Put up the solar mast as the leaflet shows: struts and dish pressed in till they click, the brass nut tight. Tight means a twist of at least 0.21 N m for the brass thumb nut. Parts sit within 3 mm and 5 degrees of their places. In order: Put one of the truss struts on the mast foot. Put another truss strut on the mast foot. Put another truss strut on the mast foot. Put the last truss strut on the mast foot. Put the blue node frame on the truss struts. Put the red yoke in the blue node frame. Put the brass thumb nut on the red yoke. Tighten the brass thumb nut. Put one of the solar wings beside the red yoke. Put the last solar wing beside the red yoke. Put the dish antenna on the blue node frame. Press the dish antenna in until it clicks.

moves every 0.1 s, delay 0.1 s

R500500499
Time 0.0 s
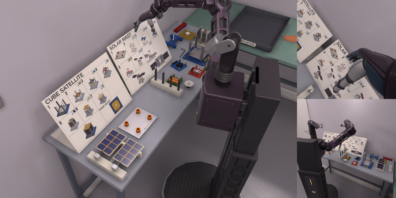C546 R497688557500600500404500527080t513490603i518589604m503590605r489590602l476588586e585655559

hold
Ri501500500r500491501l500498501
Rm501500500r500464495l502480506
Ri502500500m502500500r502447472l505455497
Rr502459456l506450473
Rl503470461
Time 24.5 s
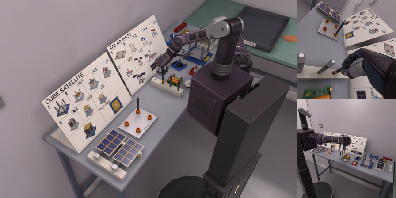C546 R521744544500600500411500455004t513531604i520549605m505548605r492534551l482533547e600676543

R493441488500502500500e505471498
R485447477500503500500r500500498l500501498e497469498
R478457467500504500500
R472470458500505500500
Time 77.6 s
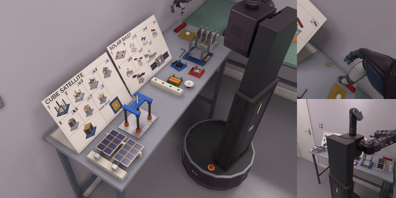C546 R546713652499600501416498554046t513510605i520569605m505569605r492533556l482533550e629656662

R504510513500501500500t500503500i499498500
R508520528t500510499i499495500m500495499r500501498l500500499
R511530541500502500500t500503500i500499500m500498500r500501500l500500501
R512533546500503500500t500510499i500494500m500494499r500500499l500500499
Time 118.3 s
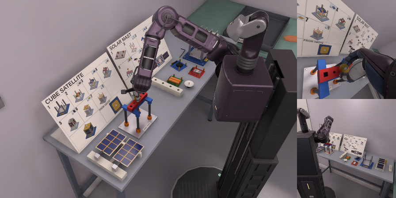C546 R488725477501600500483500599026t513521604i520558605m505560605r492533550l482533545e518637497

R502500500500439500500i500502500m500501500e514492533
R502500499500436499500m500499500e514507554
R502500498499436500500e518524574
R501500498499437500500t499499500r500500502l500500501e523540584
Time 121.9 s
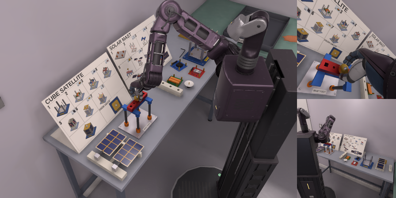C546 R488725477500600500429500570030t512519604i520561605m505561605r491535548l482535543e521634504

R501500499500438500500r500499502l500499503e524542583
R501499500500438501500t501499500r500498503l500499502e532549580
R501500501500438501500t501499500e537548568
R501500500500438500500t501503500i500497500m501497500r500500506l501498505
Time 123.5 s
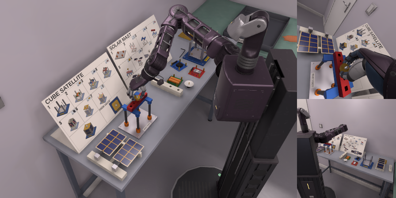C546 R489726477501600500401501486022t513524604i521558605m505560605r492534552l483533547e535660542

R500500499501563500500r500500498l500500498e462458436
R500500500501563500500t501510497i499494499m499494498r500500498e469454427
R501499501501563500500r500500498l500501498e479455424
R501499501501564499500t501507498i499496499m500496499l500500499e487461424
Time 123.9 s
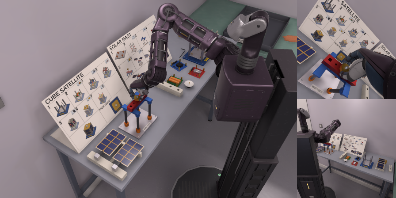C546 R488726477500600499422501563022t513524604i520557605m505559605r492533550l482533545e522647521

R501499501501563500500t500502500i500499500m501499500r500500501l500500501e491476436
R501499500501549500500t499499500i500502500m501502500e496486452
R502499500501508500500t499497500i500504500m500504500
R502499500500467500500m500504500
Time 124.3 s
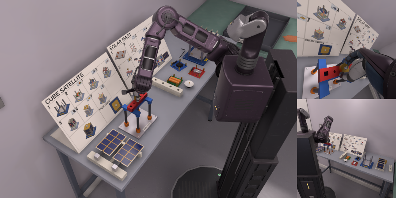C546 R488726477500600500483500599025t513522604i521559605m506561605r492533550l482533545e518637497

R502499500500443500500m500501500
R502499500500438500500m500499500e513501547
R502500498500437499500e514518567
R501500498499437500500t500499500r500500501e519535582
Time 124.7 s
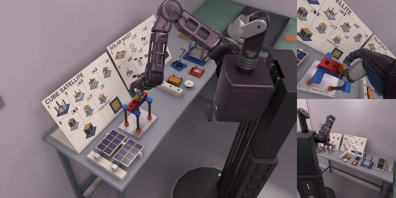C546 R488725477501600501424500565029t513519604i520561605m506562605r492533550l482533545e522633504

R501500499499437500500t500498500r500500503l500499502e528546585
R501499500499438501500l500499503e535550577
R501499500500439501500t500498500r500501503l500500503e537546562
R500499500499441501500t500504500i500496500m499495500r500500503l500500503
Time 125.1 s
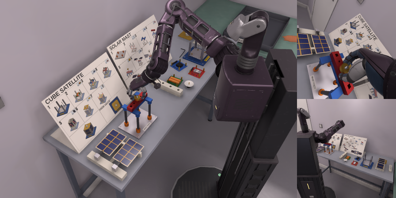C546 R489726477502600501401502489031t513518604i520561605m506562605r492533553l482533548e530648533

R500499499499449501500r500500502
R499498499499458501500i500496500m500501500
R500499499499464501500t500503500i499500500m500502500e504496502
R499499499499473501500i499499500m500497500
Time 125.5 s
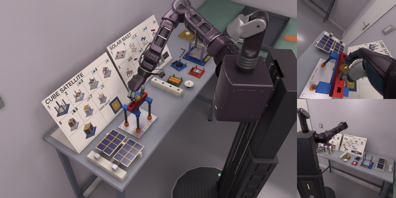C546 R489726477501600501427502432026t513521604i520558605m505561605r492534555l482533550e538652542

R500499499499484501500t500507498i499496499m500494498r500500498l501501498
Rt501511497i500494499m500492498
R500499499t500507498i500496499m500496499r500500497l501500498
R500499499l500500498
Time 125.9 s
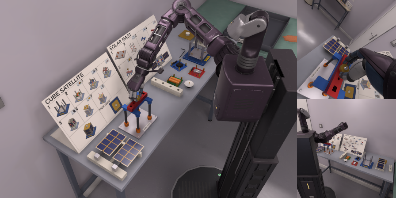C546 R489726477500600500441500419023t513522604i520557605m505558605r492534554l482533548e539653543

Rr500500498l500500498
R501499499500502500500r500500498l500500498
R501500499500513500500e503506504
R501500499500525500500r500500498l500501498e504516508
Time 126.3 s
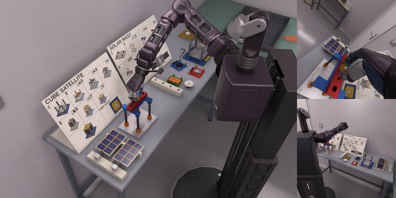C546 R488725477500600500440500420023t513522604i520557605m505559605r492533551l482533546e539653543

R501500499500534500500e503525510
R501500499500541500500
R500499499500551500500t501508498m500495498r500501498l500501498
R500499499500559500500t501509498i499496499m500494498
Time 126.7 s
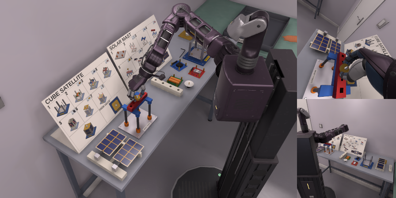C546 R489726477501600500411501455023t513522604i520558605m505559605r492534549l482534544e539660545

R500499498500562500500i499495499m500493498e464490464
R501499498500563500500r499501499e460469447
R501499499501563500500t501509498e463451432
R501499500502563500500r500501499e471448424
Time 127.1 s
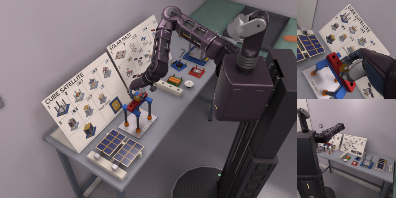C546 R488726477501600499406501533023t513523604i520557605m506559605r492535547l482535543e527657533

R501499501502563500500e479458425
R502499501501564500500t500505499i499498499m500497499e487467430
R502499501501564499500t499500500i499500500m500501500e492475436
R501499500501538500500t499498500i500502500m500503500r499500500e498482457
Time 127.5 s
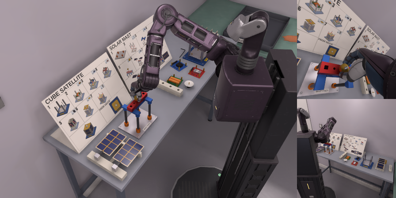C546 R488726477501600500470500595024t514521604i520558605m506559605r492535547l482535543e518638501

R501498499500495500500t499498500i500503500m500504500
R501499500500457500500m500502500
R502499500500440500500
R502500499500436500500t500498500r500498502l500499502e515501547
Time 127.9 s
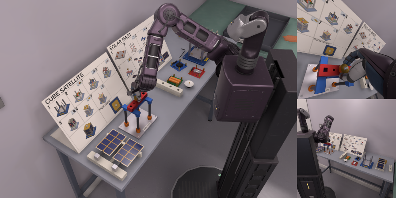C546 R488726477501600500451500587029t512519604i520561605m506562605r491535547l482535543e519635498

R502500498500436500500e517520569
R501500498499437500500t500499500l500499502e522538583
R501499499499438500500t500499500r500501504l501499503e530547583
R501499500499438501500i500501500l501499503e536549573
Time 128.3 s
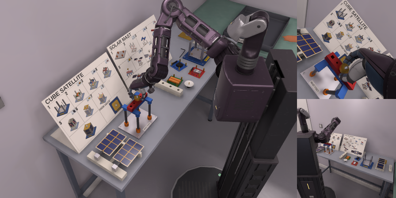C546 R488726477501600500403501523031t513518604i520561605m506562605r491533549l481534545e525640520

R501499500500438501500r501500503l501499503e536540556
R500499500500444501500t500504500i500496500m500495500r500500504l500500503
R500499499499453501500i500496500
R500499499498461501500t500504500i500496500m500501500r500500502
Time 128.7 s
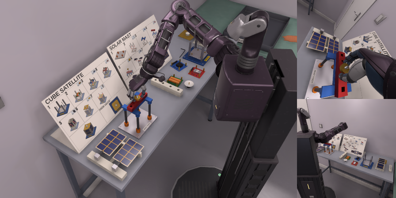C546 R489726477501600502414502449028t513519604i520560605m506560605r492534554l482533549e537653542

R500499499499466501500t500503500i500496500e503497501
R499499499499484501500t500503500i500496500e502506504
R500500500500508500500t500501500i500501500m500498500
R500500500500527500500t499506498i500499499m500495499r500500499l501500499
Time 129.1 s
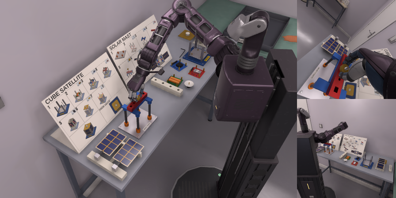C546 R489726477500600500432500426025t514521605i520557605m506562605r492534555l482533550e539652543

R500500499501536500500t499510497i499496499m500493498r500500497l501500498
R500499498500546500500t501510497i499494499
R499499499500556501500m499494498r500500498l500500498e479508485
R499499499500562501500t502509498r500500498l500500498
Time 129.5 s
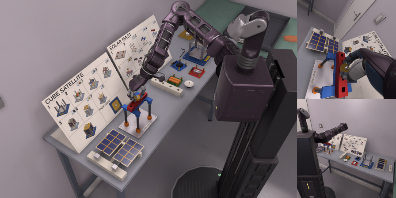C546 R489726477501600501403501474022t513524604i520557605m506560605r492534553l482533547e535656541

R499499498500563501500r500500498e463484456
R500499499500563500500m500495499r500500498l500500498e464467441
R500499500501563500500e469455428
R501499500502563500500t501510498i499494499m500495499r500500498l500501498e478456424
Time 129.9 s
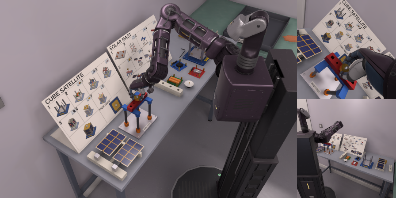C546 R488726477501600499410501544022t513523604i520557605m505559605r492534551l482533545e525651528

R501499501502563500500t500507498i499496499m500496499e486461424
R501499501501563500500t500502500i500499500m500499500r500500501l500500501e491477436
R501499500500553500500t500499500i500501500m500502500e495488455
R502499500500513500500t500497500i500504500m500504500r500500501
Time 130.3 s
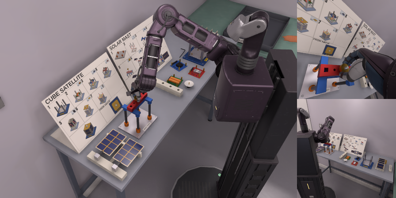C546 R488726477501600500471500596023t513522604i520557605m505559605r492534550l482534545e518637501

R502499500500471500500
R502499500500444500500m500501500e511493531
R503499499500438500500e513499544
R502500498500437500500m500499500e515511559
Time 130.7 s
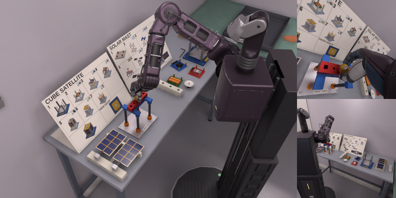C546 R488726477501600500441500580029t514519604i520560605m505562605r492534551l482534546e520634500

R502500498499437500500t499499500i500501500r500500502l500500501e520526573
R501500498499437500500t499498500r500500503e527541582
R501499500499437501500m500501500l500500502e535547578
R501499500500438501500r500500502e537546564
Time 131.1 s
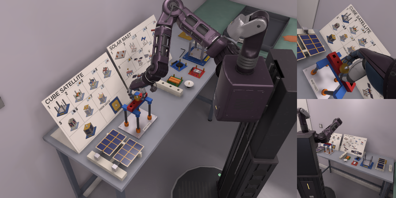C546 R489726477502600500401502511030t513518604i520561605m505561605r492533553l482534547e527642525

R501499500500440501500t500504500i500495500m500495500r500500502l501499503
R500499499499449501500m500495500
R499499499498458501500t500504500i500495500m499500500
R500499498499465501500t500504500i499500500m500502500l500500501e504492500
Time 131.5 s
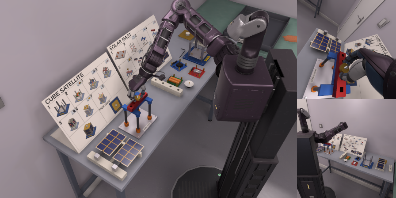C546 R489726477501600501418502443025t513521604i521559606m505559605r492533555l482533550e537652542

R500498499499471501500t500501500i499498500m500498500e502502503
R500498499499482501500t500506499i499495499m500494499r500500499l500500499
Rt500510497i499493498m500493498r500500497l500500498
R500500499l501500498
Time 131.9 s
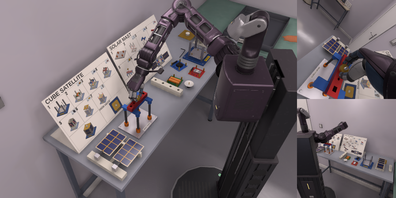C546 R489726477500600500441500419023t513522604i520557606m505558605r492533555l482533549e538651542

Rt500507498i500497499m500497499r500500497l501500498
Rl501500498
Rr500500498l500500498
Rr500500498l500500498
R500500500
hold
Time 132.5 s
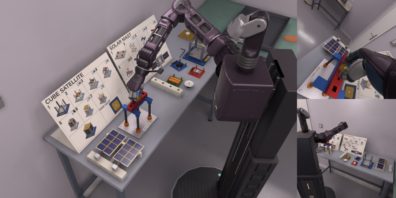C546 R488726477500600500441500419022t514522604i520556605m505558605r492533550l483533545e538652543

Rr499501499l500501499
Ri499496499m500496498
Rt499509498m500495498r500501499l500501499
Rt499510498i499495499r500501499l500501499
R500500499501509500500r500501499e501500501
R500500499501521500500r500501499l500501499
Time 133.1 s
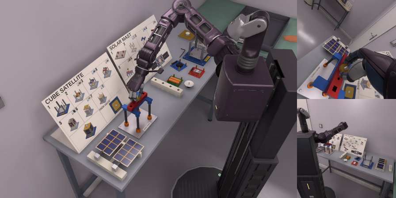C546 R488726477500600500441500419022t514522604i520557605m505558605r492534548l482534544e538652543

R500500499500530500500
R500500499500535500500t499506498i499497499m500496499r500501499
R500500499500545500500e490513496
R500500499500555500500i499496499
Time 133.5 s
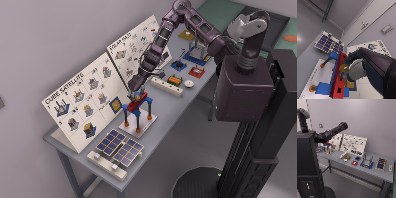C546 R489726477500600501418501442022t513523604i520557605m505559605r492535547l482535543e538654543

R499500499500561501500t500507499i499495499m500495499e470503474
R500500499500563501500t500509498m500494498e464487459
R500500499500563500500i499495499e463468440
R501500500501563500500e469457429
